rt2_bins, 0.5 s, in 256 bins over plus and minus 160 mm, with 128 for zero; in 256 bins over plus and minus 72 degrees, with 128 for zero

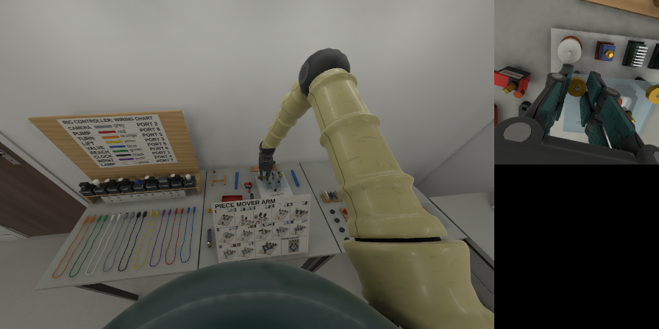R 798 -175 71, 0 0 -100, -10 -100 0, 22. Base. Head -5 45. Camera 131 -7 853, 70 -6 -71, -9 -100 0

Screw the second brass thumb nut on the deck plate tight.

0 128 128 128 128 128 129 171 128 128 128 128 128
